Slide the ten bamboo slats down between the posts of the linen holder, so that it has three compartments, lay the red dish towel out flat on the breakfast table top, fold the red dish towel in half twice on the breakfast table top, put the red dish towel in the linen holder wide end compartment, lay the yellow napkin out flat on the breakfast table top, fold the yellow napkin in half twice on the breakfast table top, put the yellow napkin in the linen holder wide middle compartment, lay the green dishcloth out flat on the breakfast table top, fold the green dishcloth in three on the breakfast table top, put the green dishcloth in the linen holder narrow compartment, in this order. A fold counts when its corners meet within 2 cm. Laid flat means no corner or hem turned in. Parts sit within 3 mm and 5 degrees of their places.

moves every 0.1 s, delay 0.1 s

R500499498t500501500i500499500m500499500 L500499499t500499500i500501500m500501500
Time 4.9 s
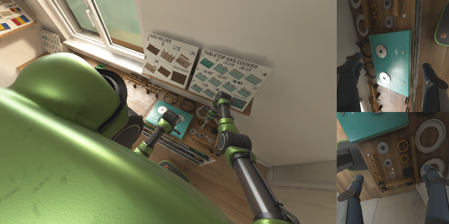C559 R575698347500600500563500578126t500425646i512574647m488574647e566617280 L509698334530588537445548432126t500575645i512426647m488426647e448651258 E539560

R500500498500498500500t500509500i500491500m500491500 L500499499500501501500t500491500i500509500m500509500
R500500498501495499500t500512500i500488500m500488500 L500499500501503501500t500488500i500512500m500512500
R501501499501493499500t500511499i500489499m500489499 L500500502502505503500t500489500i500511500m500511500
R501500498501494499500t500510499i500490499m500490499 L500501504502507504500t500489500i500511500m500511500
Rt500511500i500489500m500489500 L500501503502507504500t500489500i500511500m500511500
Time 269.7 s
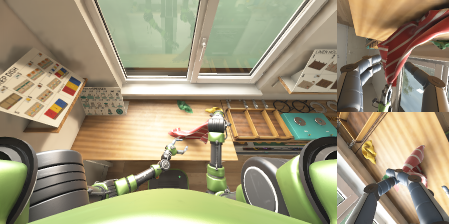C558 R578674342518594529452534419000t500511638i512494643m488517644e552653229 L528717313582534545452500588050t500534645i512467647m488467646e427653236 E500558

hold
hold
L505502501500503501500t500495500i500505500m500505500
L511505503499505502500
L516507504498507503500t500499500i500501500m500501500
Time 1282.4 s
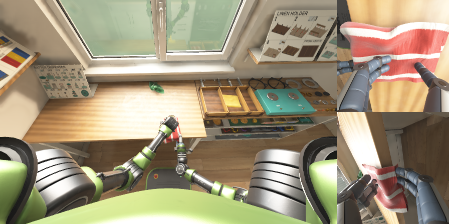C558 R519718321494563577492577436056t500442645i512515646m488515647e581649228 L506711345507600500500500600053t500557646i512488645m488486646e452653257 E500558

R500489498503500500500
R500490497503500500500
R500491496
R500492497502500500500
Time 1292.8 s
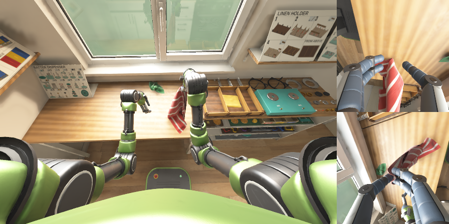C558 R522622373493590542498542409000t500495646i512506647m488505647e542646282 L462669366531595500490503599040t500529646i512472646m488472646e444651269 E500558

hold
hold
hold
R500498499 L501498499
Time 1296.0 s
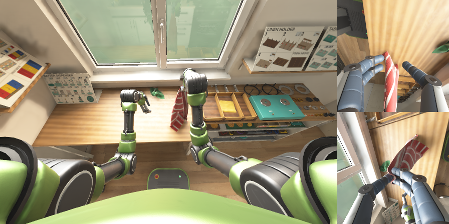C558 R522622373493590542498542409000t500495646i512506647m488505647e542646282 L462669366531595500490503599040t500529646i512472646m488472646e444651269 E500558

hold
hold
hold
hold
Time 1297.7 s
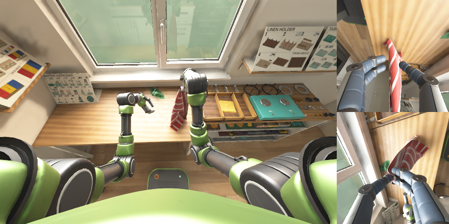C558 R522622373493590542498542409000t500495646i512506647m488505647e542646282 L469668364554584501496501600027t500522645i512477646m488478646e443652265 E500558

L523499496501501480500t500503501
L524500497501501481500
L525501498501500481500
L526500499501500481500
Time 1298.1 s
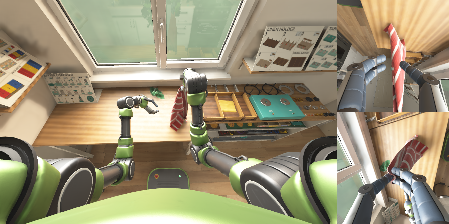C558 R522622373493590542498542409000t500495646i512506647m488505647e542646282 L477668363570571501498500600030t500524645i512477647m488477647e443653262 E500558

L527500499500500481500
L527500500500500481500
L527501500500500482500
L524501500500500484500
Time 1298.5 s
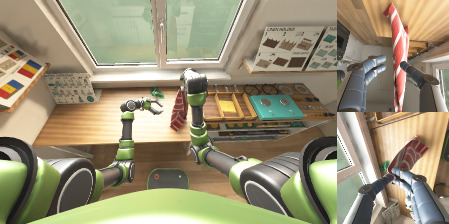C558 R522622373493590542498542409000t500495646i512506647m488505647e542646282 L486668364583555501498500600030t500524645i512477647m488477647e443653260 E500558

L520501499501500487500
L513500499
hold
hold
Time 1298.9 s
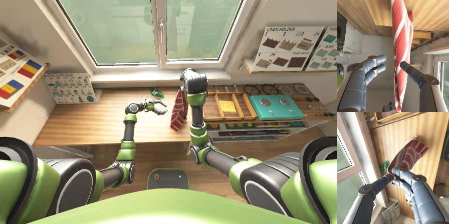C558 R522622373493590542498542409000t500495646i512506647m488505647e542646282 L492668364591542501499500600030t500524645i512477647m488477647e443653259 E500558

hold
hold
L503502499499500499500
L507504500499502499500
L514506500498503498500
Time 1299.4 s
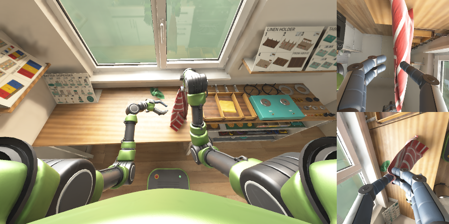C558 R522622373493590542498542409000t500495646i512506647m488505647e542646282 L493668364591541502498500600030t500524645i512477647m488477647e443653259 E500558

L518507501498505498500
L521508500498505498500
L521508500498505498500
L521508499499504498500
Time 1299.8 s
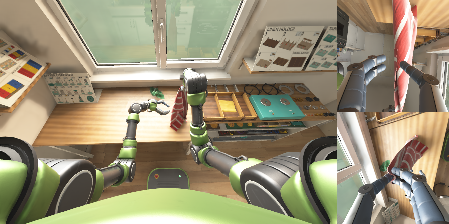C558 R522622373493590542498542409000t500495646i512506647m488505647e542646282 L498671364592539497503502600030t500524645i512477647m488477647e444653262 E500558

L519507499499503498500
L518506498
L516504499500501498500
L515503499500501498500
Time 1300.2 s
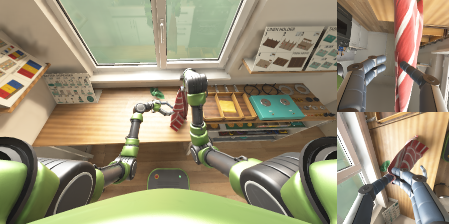C558 R522622373493590542498542409000t500495646i512506647m488505647e542646282 L504673364593537493507503600030t500524645i512477647m488477647e445652264 E500558

L515503499
L513502499
L510502498500500499500
hold
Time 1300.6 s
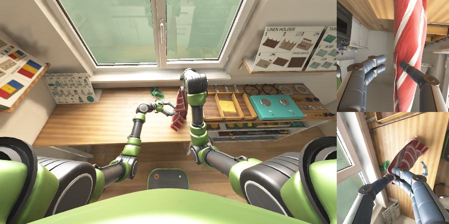C558 R522622373493590542498542409000t500495646i512506647m488505647e542646282 L509674364593535492508503600030t500524645i512477647m488477647e446652265 E500558

L503500498500500499500
hold
hold
hold
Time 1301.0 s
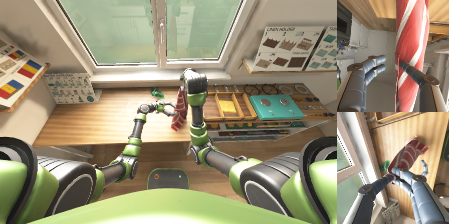C558 R522622373493590542498542409000t500495646i512506647m488505647e542646282 L510675364594534492508503600030t500524645i512477647m488477647e446652265 E500558

hold
hold
hold
hold
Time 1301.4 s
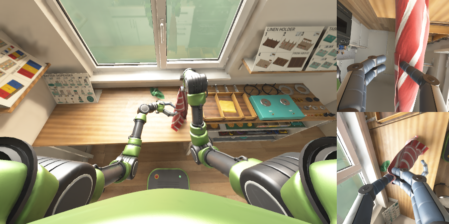C558 R522622373493590542498542409000t500495646i512506647m488505647e542646282 L510675364594534492508503600030t500524645i512477647m488477647e446652265 E500558

L500500499
hold
hold
hold
L500499499t500499500i500501500m500502500
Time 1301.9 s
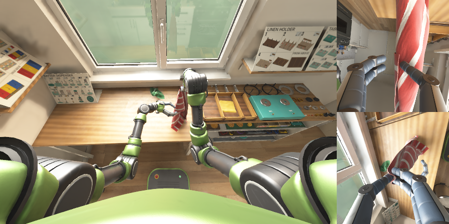C558 R522622373493590542498542409000t500495646i512506647m488505647e542646282 L510675364594534492508503600030t500524645i512477647m488477647e446652265 E500558

Lt500495500i500505500m500506500
Li500505500
Lt500495500i500505500m500506500
Lt500495500i500505500m500506500
Lt500495500i500505500m500506500
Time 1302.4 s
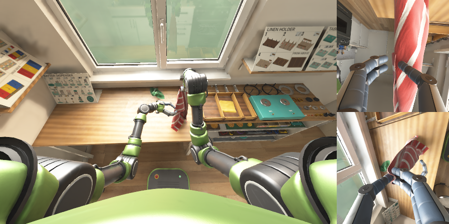C558 R522622373493590542498542409000t500495646i512506647m488505647e542646282 L510675364594534492508503600020t500519645i512482647m488483647e446652265 E500558

Lt500495500i500505500m500506500
Lt500495500i500506500m500506500
Lt500495500i500506500m500506500
Lt500495500i500506500m500506499
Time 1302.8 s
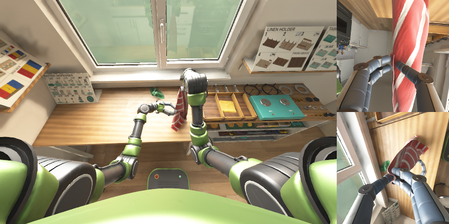C558 R522622373493590542498542409000t500495646i512506647m488505647e542646282 L510675364594534492508503600007t500513645i512488647m488490647e446652265 E500558

Lt500495500i500506499m500507499
Lt500495500i500506500m500506500
Lt500495500i500505500m500505500
Lt500494499i500506499
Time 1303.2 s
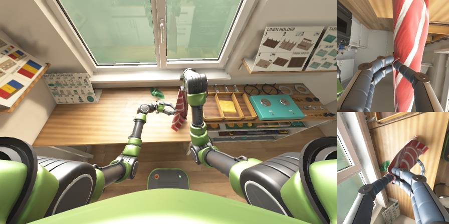C558 R522622373493590542498542409000t500495646i512506647m488505647e542646282 L510675364594534492508503600000t500508646i512494647m488495647e446652265 E500558

Lt500495498i500504498m500505498
Lt500491496i500507497m500509496
Lt500487493i500510495m500512494
L496497497500500501500t500486493i500511495m500513494
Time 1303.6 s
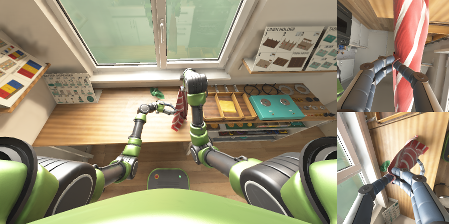C558 R522622373493590542498542409000t500495646i512506647m488505647e542646282 L510675364594534492508503600000t500507647i512495647m488496648e446652265 E500558

L491494495500500503500
L485491493500499505500
R500499498 L483488493501499506500
L482488492501498506500
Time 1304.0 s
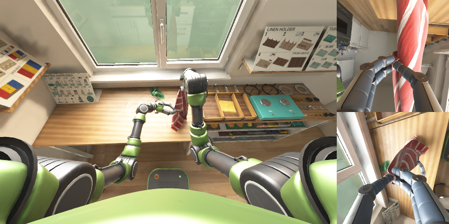C558 R522622373493590542498542409000t500495646i512506647m488505647e542646282 L508674363593536492507504600000t500506646i512496647m488497648e445652264 E500558

L482487492501498506500
L482488492500499507500
L481487492500499507500
L485490493
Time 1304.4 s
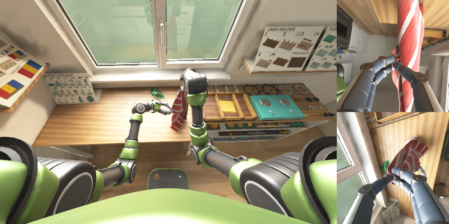C558 R522622373493590542498542409000t500495646i512506647m488505647e542646282 L502670361590542494505503600000t500506646i512496647m488497648e445653261 E500558

L490494494500499503500
hold
hold
L500499499
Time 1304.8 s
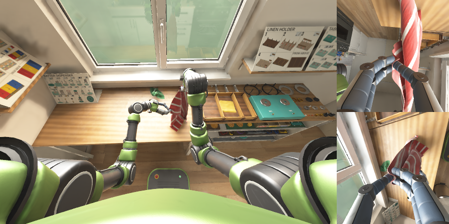C558 R522622373493590542498542409000t500495646i512506647m488505647e542646282 L498668359588547495504504600000t500506646i512496647m488497648e444653259 E500558

hold
hold
hold
hold
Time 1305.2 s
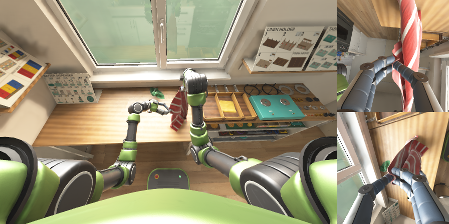C558 R522622373493590542498542409000t500495646i512506647m488505647e542646282 L498668359588547495504504600000t500506646i512496647m488497648e444653259 E500558

hold
hold
hold
hold
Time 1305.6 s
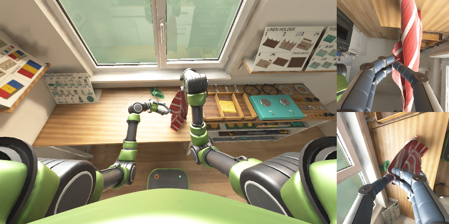C558 R522622373493590542498542409000t500495646i512506647m488505647e542646282 L498668359588547495504504600000t500506646i512496647m488497648e444653259 E500558

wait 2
R500498499 L500498499
R500492499e500493501 L500492499e500493502
R500483499e500484501 L500483499e500484502
R500473499e500475502 L500473499e500476502
R501466498e499470504 L500467499e500472502
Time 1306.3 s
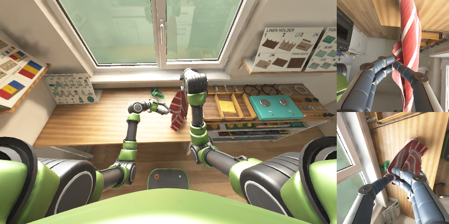C558 R522621373493590542498542409000t500495646i512506647m488505647e542647282 L498667359588547495504504600000t500506646i512496647m488497648e444654259 E500558

R501465498e499469505 L500465498e500471502
R501468498e500470503 L500468499e500471502
R500470499e500471501 L500470499e500471502
R500475499e501472498 L501474499e500471501
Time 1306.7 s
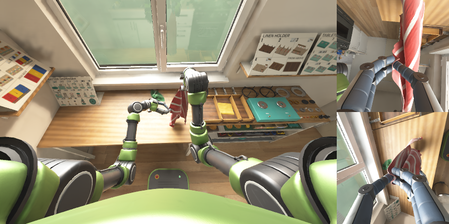C558 R522620373493590542498542409000t500495646i512506647m488505647e542647283 L498666359588547495504504600000t500506646i512496647m488497648e444654259 E500558

R500482499e502478495 L501482499e500475500
hold
hold
hold
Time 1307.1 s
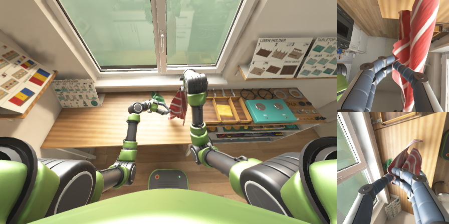C558 R522622373493590542498542409000t500495646i512506647m488505647e542646282 L498668359588547495504504600000t500506646i512496647m488497648e444654259 E500558

L500498499
hold
hold
hold
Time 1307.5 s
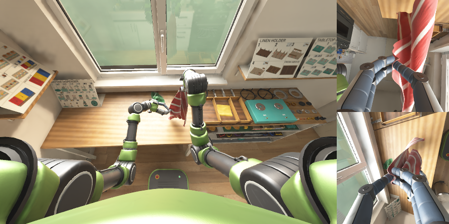C558 R522622373493590542498542409000t500495646i512506647m488505647e542646282 L498668359588547495504504600000t500506646i512496647m488497648e444653259 E500558

hold
hold
hold
hold
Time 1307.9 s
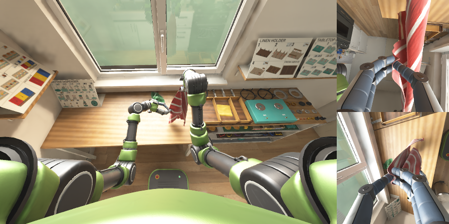C558 R522622373493590542498542409000t500495646i512506647m488505647e542646282 L498668359588547495504504600000t500506646i512496647m488497648e444653259 E500558

hold
hold
hold
hold
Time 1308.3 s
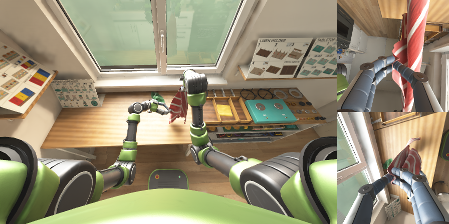C558 R522622373493590542498542409000t500495646i512506647m488505647e542646282 L498668359588547495504504600000t500506646i512496647m488497648e444653259 E500558

hold
hold
R501500497 L496497499501500503500
R502502495499500500500 L491494499501499506500
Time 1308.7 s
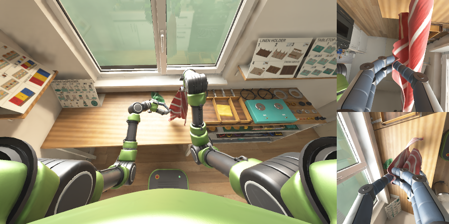C558 R522622373493590542498542409000t500495646i512506647m488505647e542646282 L498668359588547495504504600000t500506646i512496647m488497648e444653259 E500558

R503504492497499500500 L483489499501498511500
R503506490496499500500 L478484498502498515500
R504507489496499500500 L477481498502498518500
R504507488496500500500 L478479499502498519500
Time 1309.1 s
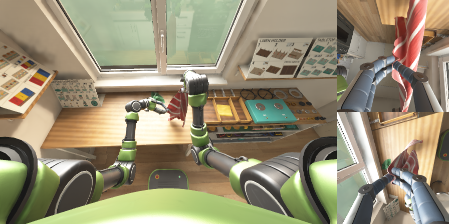C558 R523623371493592540499540408000t500495646i512506647m488505647e543646281 L493665359582557497502502600000t500506646i512496647m488497648e444653259 E500558

R504507488496500500500 L478478499502497520500
R504507488495500500500 L479478498502497520500
R504508489495500500500 L479478498502497520500
R503509489494500500500 L480477497503497519500
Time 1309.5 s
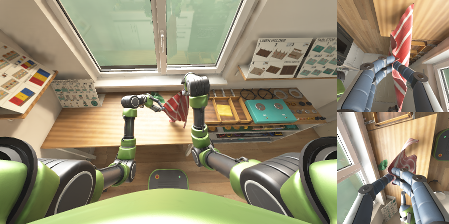C558 R524626368493593535499535406000t500495646i512506647m488505647e543647280 L486659359568573501499500600000t500506646i512496647m488497648e444653262 E500558

R504509488494500500500 L481476497504498519500
R504508487494499500500 L482475497504498519500
R505508488494499500500 L483473498504498520500
R505507489494499500500 L485472498504497520500
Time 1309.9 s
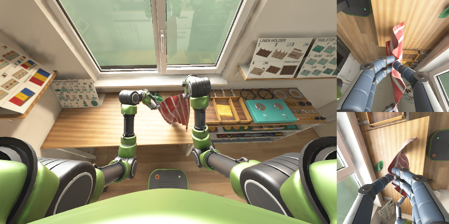C558 R525629364493595529500529404000t500495646i512506647m488505647e544648279 L479652359552585506496496600000t500506646i512496647m488497648e445652265 E500558

R505507490494500500500 L488473497504497519500
R505506491494500500500 L490474497504498518500
R504506491494500500500 L493476497503499518500
R504505492494499499500 L494476498503499517500
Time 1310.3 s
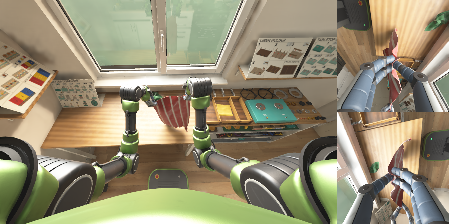C558 R527631361492597523500523403000t500495646i512506647m488505647e545648278 L475644359533594511495490599000t500506646i512496647m488497648e447651270 E500558

R503505493494499499500 L495477498502499516500
R503505495494499500500 L495478498502499515500
R502504496495500500500 L496482498502500513500
R501503496496500500500 L497485499501500510500
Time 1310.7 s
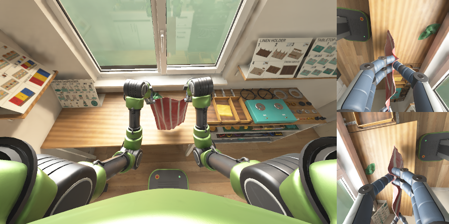C558 R528633359493598516501517401000t500495646i512506647m488505647e545648279 L472637358516598513496487599000t500506646i512496647m488497648e451649276 E500558

R500502497 L499490499501500507500
R500501497 L499494499
hold
hold
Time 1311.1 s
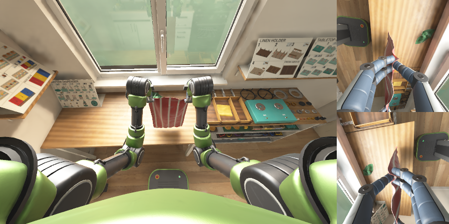C558 R528634359493599514501514401000t500495646i512506647m488505647e545647279 L472634358508599514497486599000t500506646i512496647m488497648e453647279 E500558

hold
hold
hold
hold
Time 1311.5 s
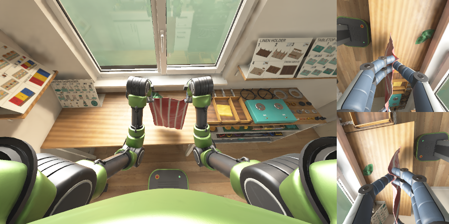C558 R528634359493599514501514401000t500495646i512506647m488505647e545648279 L472634358508599514497486599000t500506646i512496647m488497648e453647279 E500558

hold
hold
hold
hold
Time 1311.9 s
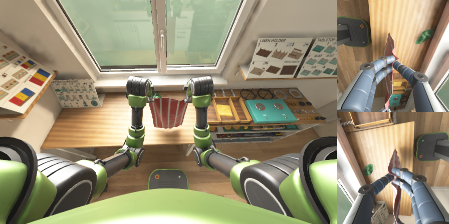C558 R528634359493599514501514401000t500495646i512506647m488505647e545648279 L472634358508599514497486599000t500506646i512496647m488497648e453647279 E500558

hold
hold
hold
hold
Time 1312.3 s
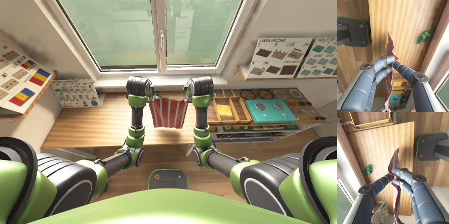C558 R528634359493599514501514401000t500495646i512506647m488505647e545648279 L472634358508599514497486599000t500506646i512496647m488497648e453647279 E500558

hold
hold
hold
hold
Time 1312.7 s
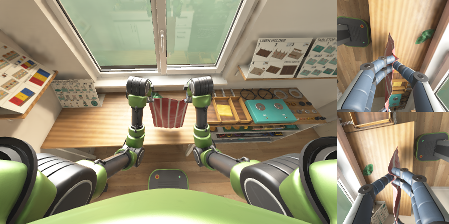C558 R528634359493599514501514401000t500495646i512506647m488505647e545648279 L472634358508599514497486599000t500506646i512496647m488497648e453647279 E500558

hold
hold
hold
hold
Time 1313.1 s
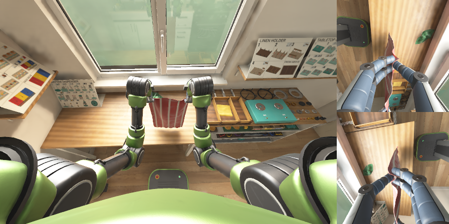C558 R528634359493599514501514401000t500495646i512506647m488505647e545648279 L472634358508599514497486599000t500506646i512496647m488497648e453647279 E500558

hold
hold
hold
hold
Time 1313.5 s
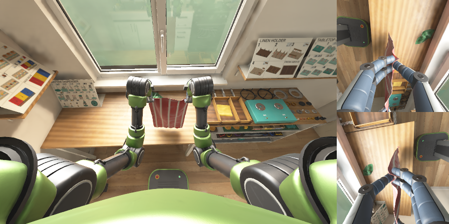C558 R528634359493599514501514401000t500495646i512506647m488505647e545648279 L472634358508599514497486599000t500506646i512496647m488497648e453647279 E500558

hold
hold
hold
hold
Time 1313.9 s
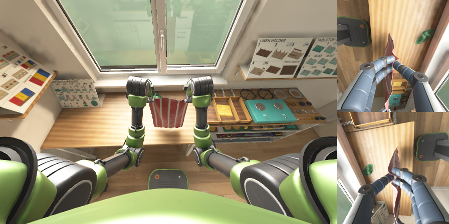C558 R528634359493599514501514401000t500495646i512506647m488505647e545648279 L472634358508599514497486599000t500506646i512496647m488497648e453647279 E500558

B497500500
B485499501
B469498503
B455497504
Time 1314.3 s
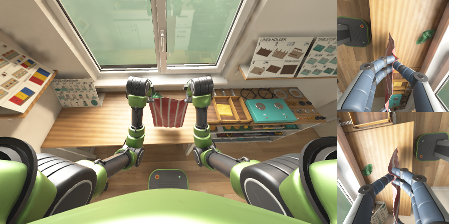C558 R528635357493599513501513401000t500495646i512506647m488505647e545647278 L472635357508599514497487599000t500506646i512496647m488497648e453647277 E500558

B449496505
B451496504
B461497503
B477499502
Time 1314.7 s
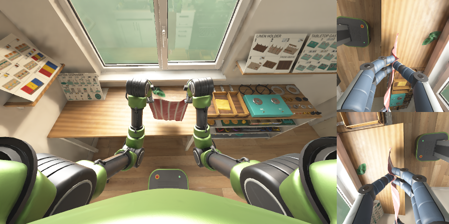C557 R528633359493599515501515401000t500495646i512506647m488505647e545648284 L472633358508598515497485599000t500506646i512496647m488497648e453648284 E500558

hold
hold
hold
hold
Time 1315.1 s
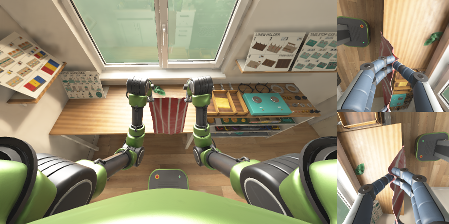C558 R528635359493599513501514401000t500495646i512506647m488505647e545647279 L472635359508599514497486599000t500506646i512496647m488497648e453647279 E500558

hold
hold
hold
hold
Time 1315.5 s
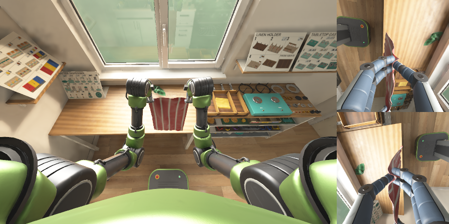C558 R528634358493599514501514401000t500495646i512506647m488505647e545648280 L472634358508599515497485599000t500506646i512496647m488497648e453648279 E500558

hold
hold
hold
hold
